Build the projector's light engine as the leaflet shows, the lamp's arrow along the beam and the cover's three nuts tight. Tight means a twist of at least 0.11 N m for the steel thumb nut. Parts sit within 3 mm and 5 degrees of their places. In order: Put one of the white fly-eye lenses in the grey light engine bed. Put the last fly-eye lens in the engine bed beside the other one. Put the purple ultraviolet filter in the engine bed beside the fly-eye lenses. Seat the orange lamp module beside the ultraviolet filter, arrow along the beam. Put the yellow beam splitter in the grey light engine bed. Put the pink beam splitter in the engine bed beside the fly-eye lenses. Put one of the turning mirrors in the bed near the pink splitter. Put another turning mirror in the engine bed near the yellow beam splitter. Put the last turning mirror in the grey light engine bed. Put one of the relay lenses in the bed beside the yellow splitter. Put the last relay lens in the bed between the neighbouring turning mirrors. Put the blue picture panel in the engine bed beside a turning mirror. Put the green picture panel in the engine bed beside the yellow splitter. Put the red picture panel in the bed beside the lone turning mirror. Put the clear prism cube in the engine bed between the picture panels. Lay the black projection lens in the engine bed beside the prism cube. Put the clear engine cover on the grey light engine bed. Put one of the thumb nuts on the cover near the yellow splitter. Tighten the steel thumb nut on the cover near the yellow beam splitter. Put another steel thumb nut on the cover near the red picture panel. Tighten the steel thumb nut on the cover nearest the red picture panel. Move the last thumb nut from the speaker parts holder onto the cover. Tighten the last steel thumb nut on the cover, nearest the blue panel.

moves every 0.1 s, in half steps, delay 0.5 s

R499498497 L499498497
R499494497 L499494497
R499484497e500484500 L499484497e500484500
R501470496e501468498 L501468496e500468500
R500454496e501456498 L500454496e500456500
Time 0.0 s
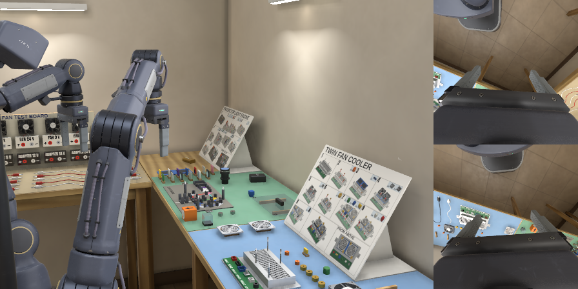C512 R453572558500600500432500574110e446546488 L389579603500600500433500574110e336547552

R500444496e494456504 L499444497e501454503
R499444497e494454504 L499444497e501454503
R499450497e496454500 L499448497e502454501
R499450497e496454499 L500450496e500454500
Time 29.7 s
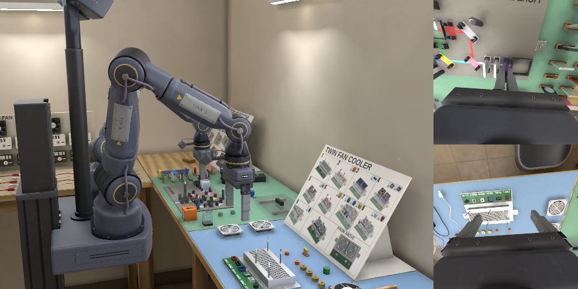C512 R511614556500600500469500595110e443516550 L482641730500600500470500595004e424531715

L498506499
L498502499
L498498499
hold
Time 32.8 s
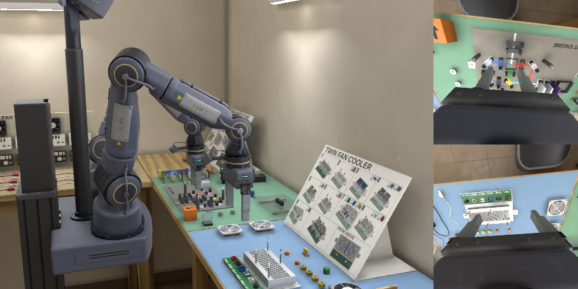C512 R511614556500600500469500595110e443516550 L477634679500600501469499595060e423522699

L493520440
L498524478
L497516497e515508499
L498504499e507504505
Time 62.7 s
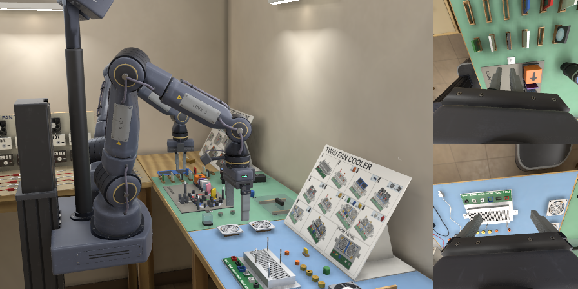C512 R511614556500600500469500595110e443516550 L457634745500600500599500515018e400528719

hold
hold
L499512497
L499526497500502500500
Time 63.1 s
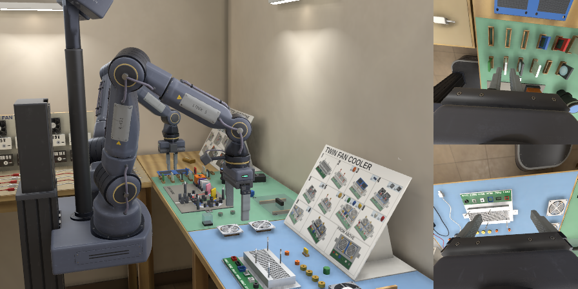C512 R511614556500600500469500595110e443516550 L448638755500600500595500531018e398530721

L499536497
L499532497
L499520497
L498508499500500500482
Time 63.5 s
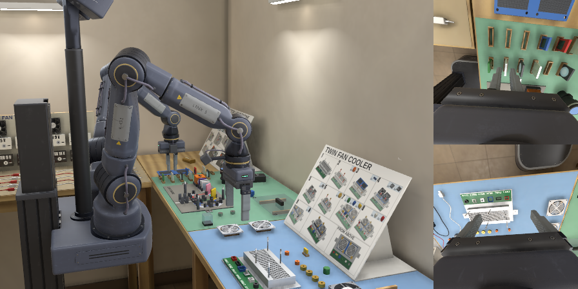C512 R511614556500600500469500595110e443516550 L448638755500600500595500531018e398530722

hold
hold
hold
hold
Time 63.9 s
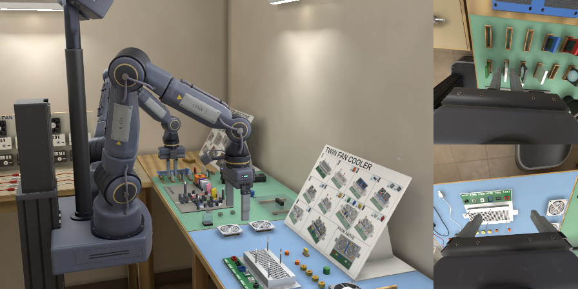C512 R511614556500600500469500595110e443516550 L448645755500600500595500530018e399533725

hold
L499496497
L499482497
L499462497
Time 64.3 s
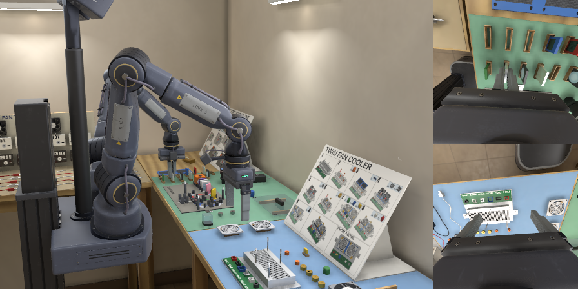C512 R511614556500600500469500595110e443516550 L448646755500600500595500530004e400533725

L500432496
L506416485501506498500
L525430450501522498500
L542462411500540500500
L555484386499550502500
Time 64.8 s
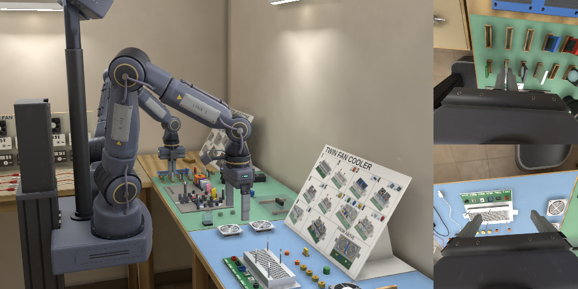C512 R511614556500600500469500595110e443516550 L448644754500600499595501530004e399533725

L557494380499554502500
L558498379500554500500
L556500378498554499500
L555500382498552499500
